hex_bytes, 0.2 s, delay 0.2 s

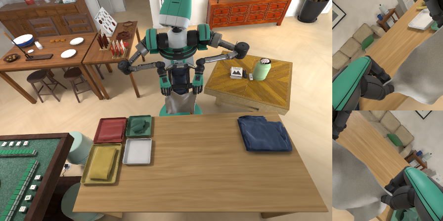R -63 890 852, 3 99 -14, 23 -14 -96, 0, tips 15 37 125, 20 51 126, 4 48 126, -12 47 122, -28 49 110. L 132 891 851, -3 99 -14, 25 14 96, 0, tips 14 -37 125, 18 -53 126, 4 -50 126, -12 -47 122, -28 -49 109. Base. Camera 1108, -7 79 61, 100 9 0

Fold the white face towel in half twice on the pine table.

7FD810805800800800FFF8008008008008008008008008008008008008008008007FA7F2805800800800FFF800800800800800800800800800800800800800800800800800800
